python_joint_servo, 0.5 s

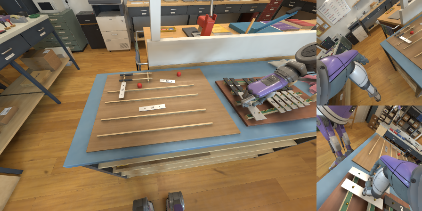R joints 108 83 -88 82 127 -88 -95, 392 -433 52, -6 0 -100, -2 100 0, 10, tips 18 29 107, 18 63 108, 6 44 63, -10 42 56. L joints 126 107 -63 119 96 -85 14, 352 444 263, 0 0 -100, -100 0 0, 96, tips 15 12 123, 21 -106 124, 4 -106 125, -13 -107 122. Torso joints 399. Base. Head -8 52. Camera 171 -11 411, 61 -9 -79, -14 -99 0
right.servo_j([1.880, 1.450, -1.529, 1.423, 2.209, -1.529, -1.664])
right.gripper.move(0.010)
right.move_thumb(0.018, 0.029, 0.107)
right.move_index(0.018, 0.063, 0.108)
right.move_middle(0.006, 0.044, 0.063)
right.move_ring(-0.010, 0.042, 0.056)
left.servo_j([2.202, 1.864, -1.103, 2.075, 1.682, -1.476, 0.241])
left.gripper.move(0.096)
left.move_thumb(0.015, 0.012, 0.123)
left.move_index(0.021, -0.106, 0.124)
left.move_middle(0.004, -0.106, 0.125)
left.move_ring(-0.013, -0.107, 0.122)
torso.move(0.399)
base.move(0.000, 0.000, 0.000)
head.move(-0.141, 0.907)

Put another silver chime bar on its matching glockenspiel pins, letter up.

right.servo_j([1.874, 1.447, -1.532, 1.428, 2.200, -1.525, -1.656])
right.gripper.move(0.000)
right.move_thumb(0.018, 0.035, 0.104)
right.move_index(0.019, 0.056, 0.105)
right.move_middle(0.006, 0.045, 0.063)
